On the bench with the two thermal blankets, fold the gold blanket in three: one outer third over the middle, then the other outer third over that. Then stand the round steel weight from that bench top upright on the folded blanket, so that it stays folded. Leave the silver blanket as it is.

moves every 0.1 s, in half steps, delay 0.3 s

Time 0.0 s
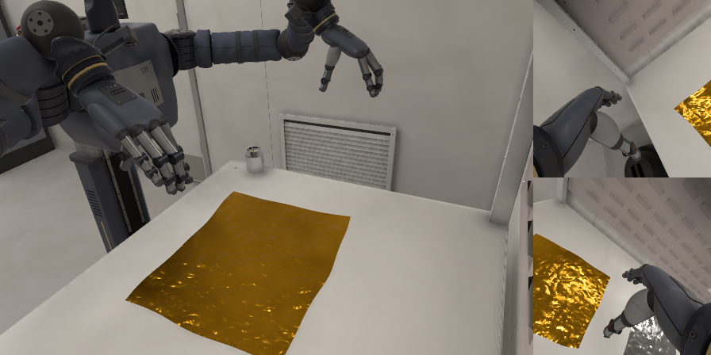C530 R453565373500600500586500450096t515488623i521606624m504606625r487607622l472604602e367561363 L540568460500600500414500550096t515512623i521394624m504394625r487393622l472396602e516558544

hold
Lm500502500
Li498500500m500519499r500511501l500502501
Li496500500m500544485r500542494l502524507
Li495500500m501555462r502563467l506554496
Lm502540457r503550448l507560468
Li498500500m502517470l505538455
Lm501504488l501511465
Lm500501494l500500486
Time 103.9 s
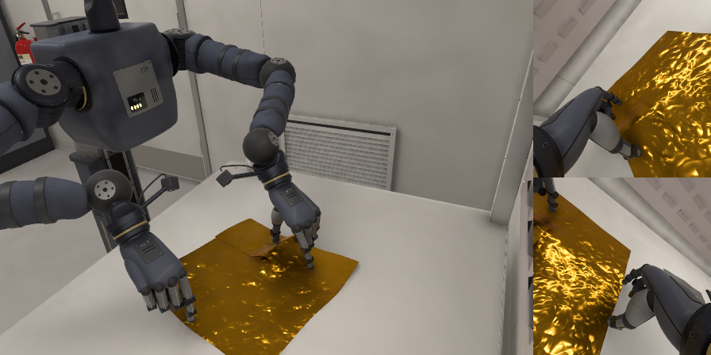C530 R450628367501600499571499429048t515504625i515590626m506544574r490541566l479539559e353572367 L503631399501600498441502581064t518509623i516404626m506456574r490460566l479461560e502569499

Li500501500
Li501500500
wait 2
Li500501500
hold
R499504498 Li501500500
R498508497 Li501500500
R498510497
R500510497 Li500501500
R500508497
Li500502501
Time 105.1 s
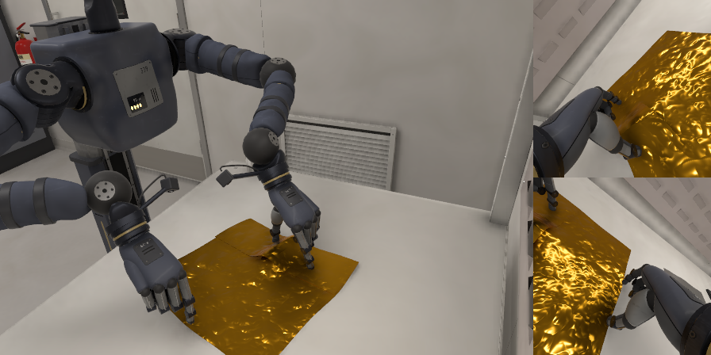C530 R449629367501600499570499429048t515504625i515590626m506544574r490541566l479539559e352572367 L503631400501600499441502581064t518509623i516403626m506456574r490460566l479461560e502569499

R500504500
hold
R502504499
hold
Rt500499500i500499500 Li501501500
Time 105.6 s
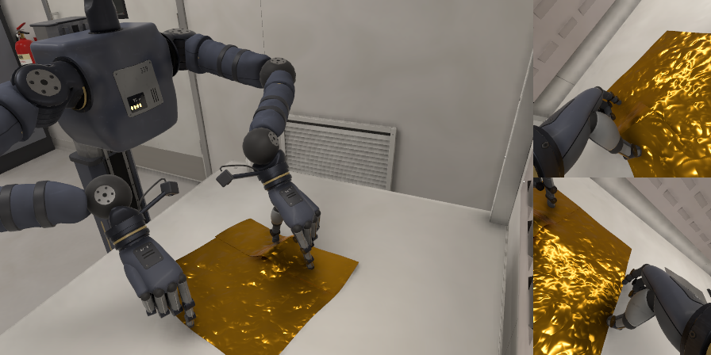C530 R449630367501600499570499429048t515504625i515590626m506544574r490541566l479539559e352573367 L503631400501600499441502581064t518509623i515403626m506456574r490460566l479461560e502569499

R500502500t500504500i500495500m500500499r500500499l500500499
Rt500499500i500499500m500500501r500499500l500499500 Li501500500
Rt500504500i500496500m500500499r500500499l500500499
R502504499t500500499i500501500m500500501r500500501l501500501
Rt500501500i500497500m500500499l501500500
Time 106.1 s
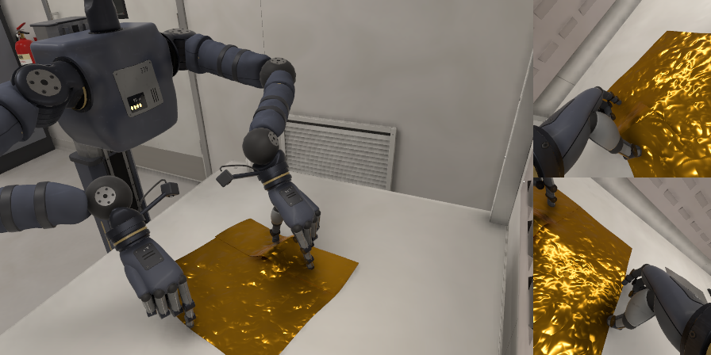C530 R449630367501600499570499429045t515505625i515587626m506544574r490541565l478539559e352573368 L503631400501600499441502581064t518509623i515403626m506456574r490460566l479461560e502569499

R502506499t500501500i500500499m500500501l500500501
Rt500503500i500497500m499500500
Rt500509500i500493500m500500497r500500497l500500498
Rt501500500i500498500m500500501r499500500l501500500
Rt501505500i501495500m501500500r500500499l501500500
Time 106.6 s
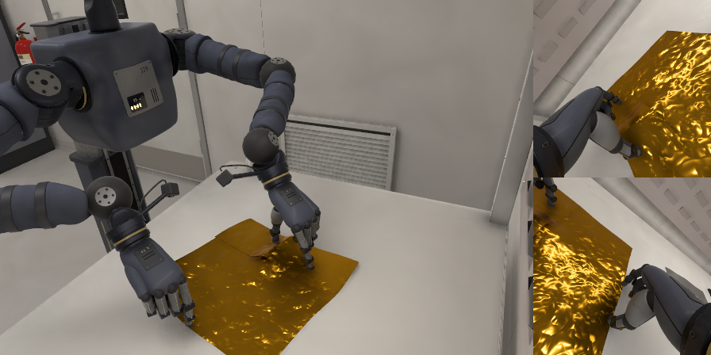C530 R449631367501600500570499429044t515505624i515585625m506544574r490540566l478539560e352573368 L503631400501600499441502581064t518509623i516403626m506456574r490460566l479461560e502569499

Rt501502500i500504500m500500502r500500502l500500501
Rt500501500i500499500r500500501
R502504499t500506500i500494500m500500499r500500499l500500499
Rt501509500i501489499m500500497r500500497l501500497
Rt501510500i501491499
Rm500500497r500500497l501500497
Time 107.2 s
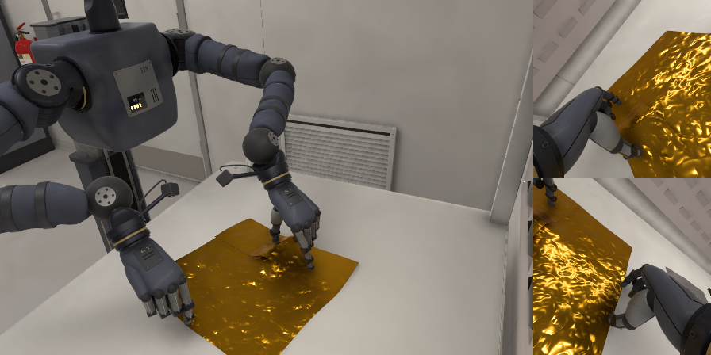C530 R449631367501600500570499429038t515508624i515580625m506544574r490540566l479539559e352573367 L503631400501600499441502581064t518509623i515403626m506456574r490460566l479461560e502569499

Ri499498500m500500497r500500497
Rm500500497l500501498
Rr500501499l500501499
Rm500500501r500501501l500500501
Rt500501500
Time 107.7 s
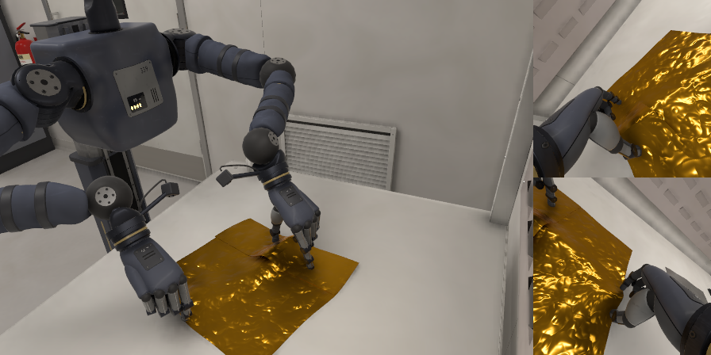C530 R449630367501600499570499429026t515516624i515571625m506544569r490540561l479540555e352573367 L503631400501600499441502581064t518509623i516403626m506456574r490460566l479461560e502569499

Rm500500502r500500502l500500502
Rm500500502l500500502
Rm500500502r500500502
hold
Rm500500501
Rm500500501l500500501
hold
Ri500500501r500499501
hold
Rm500500501
Ri500499500
Rt500502500
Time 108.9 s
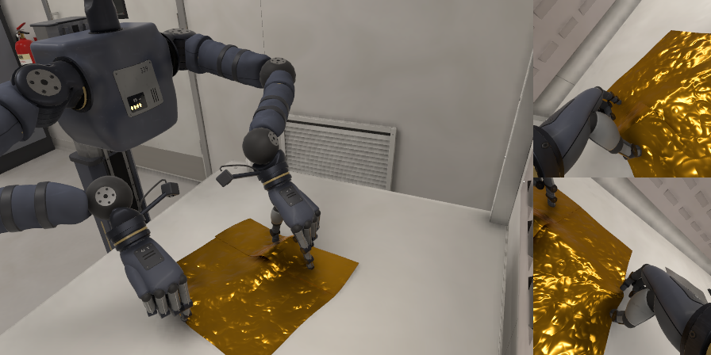C530 R449630367501600499570499429026t515516624i515571625m506543572r490540565l478540558e352573368 L503631400501600499441502581064t518509623i516403626m506456574r490460566l479461560e502569499

hold
R499502498i499500500 L500506500
R499498498i500502500m500500501r500500501l501500501 L500504500
R502492499t500502500i500503500
R502484499i500503500
R500476500 L501504502t498502500
R500470500 Lt497503500
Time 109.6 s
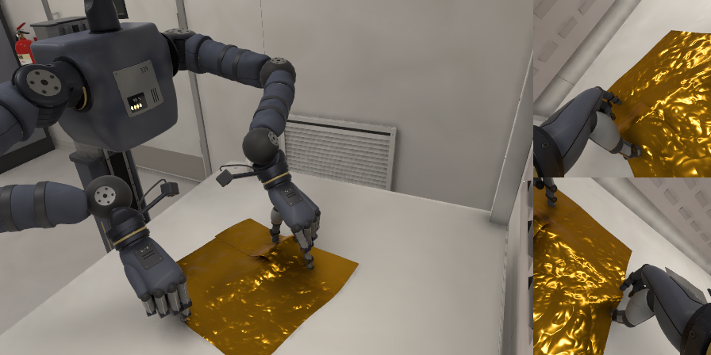C530 R449630367501600499570499429025t515518624i515573626m506543574r490540566l479539559e352572367 L503631400501600499441501581064t518509623i515403626m506456574r490460566l479461560e502569499

R502468499 Li500501500
R502470499
R500482500 Lt499501500
hold
Li500502500
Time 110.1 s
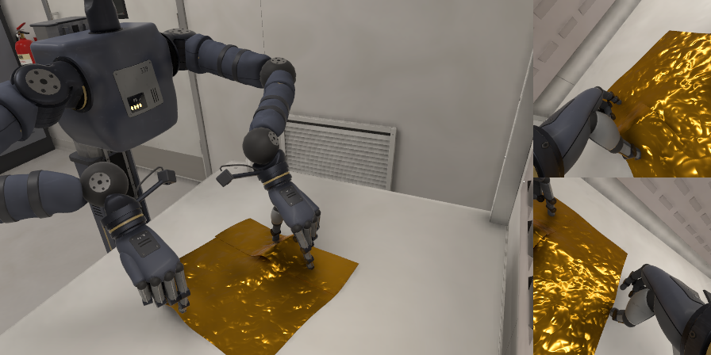C530 R449623367501600499570499429025t515519624i515575626m506543574r490540566l479540559e352571367 L503630400501600499441501581067t516512623i516403626m506456574r490460566l479461560e502569499

Li500502501
Li500503501
hold
hold
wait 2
Li500502500
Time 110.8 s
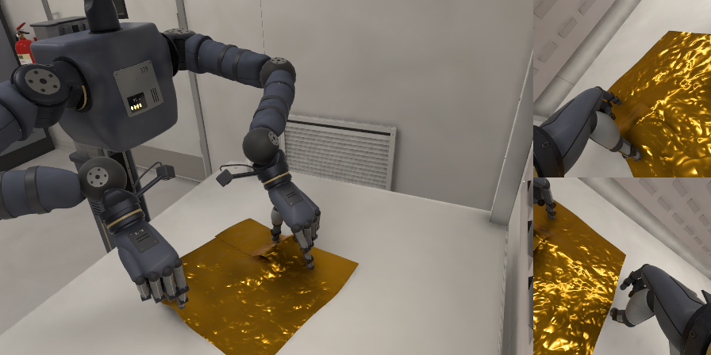C530 R449622367501600499570499429025t515519624i515575626m506543574r490540566l479540559e352570367 L503630400501600499441501581068t515513623i515403626m506456574r490460566l479461560e502569499

hold
hold
hold
hold
Li500503501
hold
Li500504501
hold
hold
hold
hold
hold
hold
Li500503500
hold
hold
Li501503501
hold
Li500504501
Li500504501
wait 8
Li500503500
hold
hold
Li501502501
Rt500497500i500503500 Li501503501
R500502500
R500504500501498502500t500497500i500503500
R500506500t500496500i500504500
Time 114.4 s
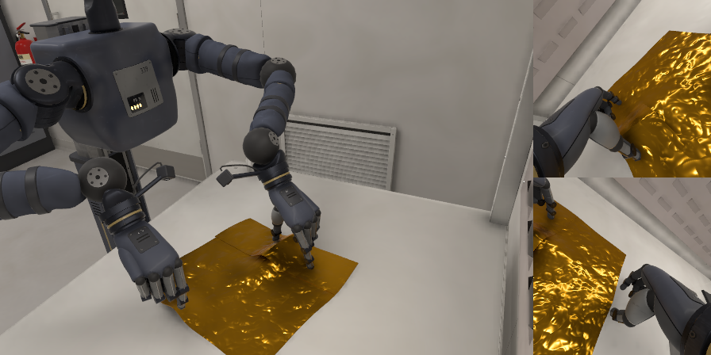C530 R449622367501600499570499429026t515518624i515575626m506543574r490540566l479540559e352570367 L503630400501600499441501581067t515513623i516404626m506456574r490460566l479461560e502569499

R498506501 Li500503501
Rt500495500i500505500
R498506501t500497500i500503500
R500510500t500495500i500505500
R500516500 Li500502500
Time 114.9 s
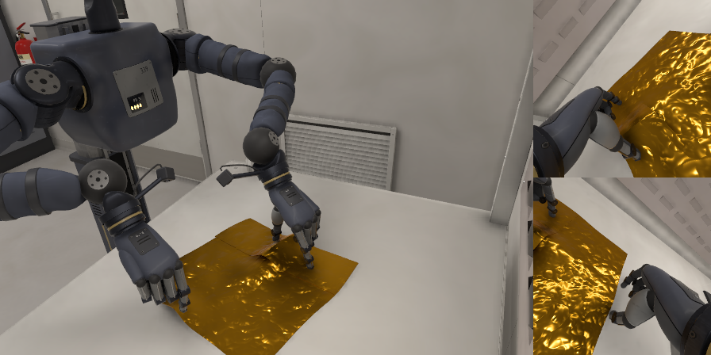C530 R449623367500600500571500430035t515513624i515581626m506543574r490540566l479540559e352570367 L503630400501600499441502581067t515513623i516404626m506456574r490460566l479461560e502569499

R501520502t500496500i500504500 Li500501500
R501520502t500497500
R500514500 Li500501500
R500508500 Li501500500
hold
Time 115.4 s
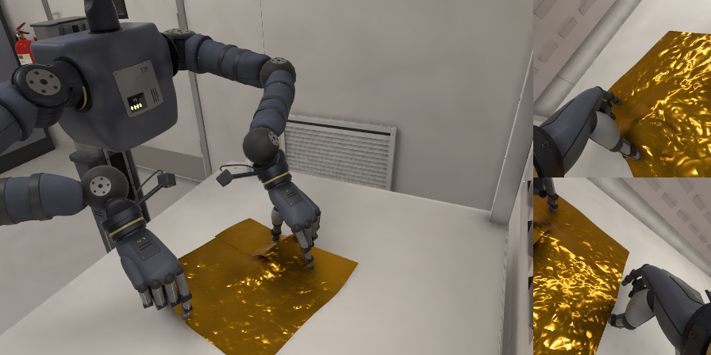C530 R449627367500600500571500430043t515507624i515587626m506543574r490540566l479540559e352571367 L503630400501600499441502581067t515513623i515404626m506456574r490460566l479461560e502569499

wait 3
R502502499 Li500501500
R502506499499502498500
R500510500
R501508502
R501506502
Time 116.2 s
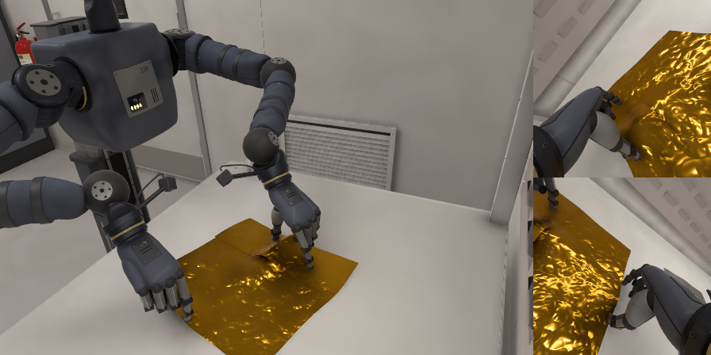C530 R449628367500600500571499430044t515506624i515587626m506543574r490540566l479540559e352572367 L503630400501600499441501581068t515513623i516404626m506456574r490460566l479461560e502569499

R500504500
Li500502500
R500502500 Li500502501
R502504499
Li500503501
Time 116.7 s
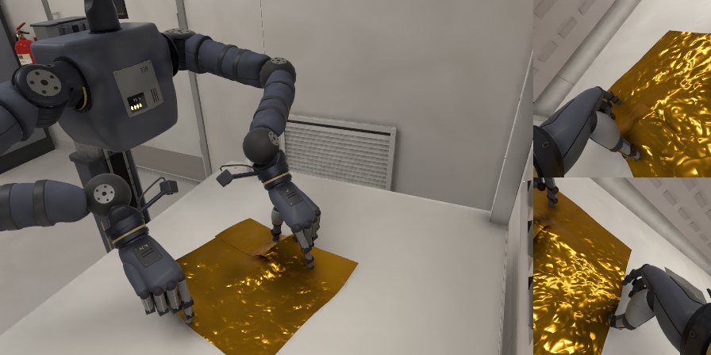C530 R449630367501600499570499429044t515506624i515587626m506543574r490540566l479540559e352572368 L503630400501600499441501581068t515513623i516404626m506456574r490460566l479461560e502569499

R500504500t500501500
Rt500506500i500495500m500500499r500500499l500500499
R500502500t500501500i500501500m500501500r499500500l500499500 Li500502500
R502502499t500505500i500496500r500500499 Li500501500
R502504499t500499500i500501500m500500501r500500501l500500501
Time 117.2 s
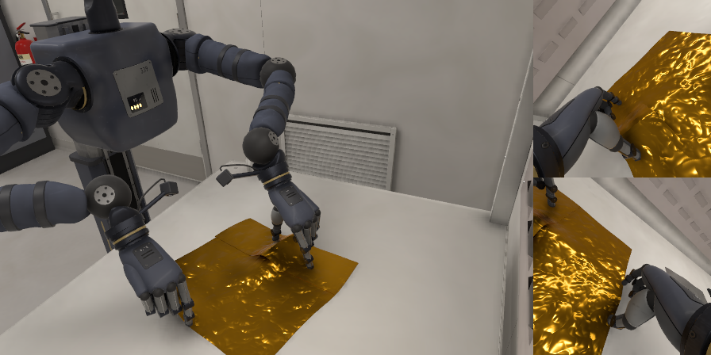C530 R449630367501600499570499429044t515506624i515587626m506543574r490540566l479540559e352572368 L503630400501600499441502581067t515513623i515404626m506456574r490460566l479461560e502569499

Rt500504500i500495500m500500499r500501500l500501500
Rt501509500i501492500m500500497r500500497l500500498
R500504500t501500500i500500499m500500499r500500499l500500499
R500506500t500501500i500501500m500500502r500500501l500500501
hold
Rt500499500
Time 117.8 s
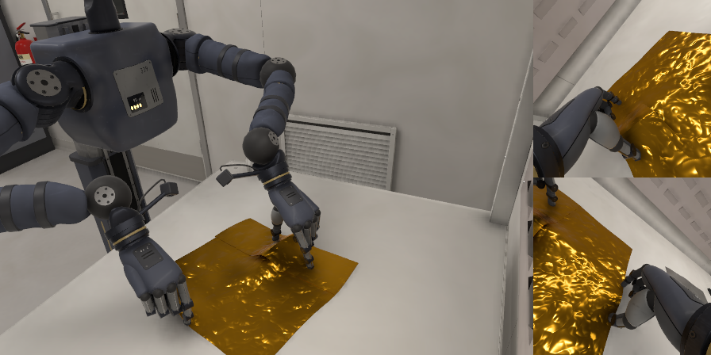C530 R449630367501600499570499429035t515512624i515579626m506544572r490540564l479539558e352572368 L503630400501600499441501581068t515513623i515404626m506456574r490460566l479461560e502569499

Rt500504500i500495500m500500499l500500499
Rt501500500i500500499m499500500l501500500 Li501502500
Rt500505500i500496500m500500499l500500499
Rt500504500i500498500m500500501l500500501 Li501502501
Ri500495500m501500500l500499500 Li500503501
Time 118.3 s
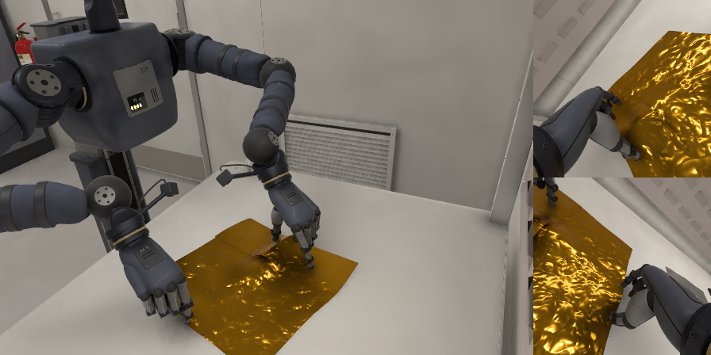C530 R449631367501600500570499429035t515512624i515580626m506544574r490540566l478539559e352573368 L503630400501600499441501581068t515513623i515404626m506456574r490460566l479461560e502569499

Rt501509499i501491499m500500497r500500497l501500498
Rt501509499i501491499
Rt501509499i501493499m500500497r500500497l501501497 Li500503501
Rt500506500i500495500m500500497r500500497l501500497
Rt500505500m500500497r500500497
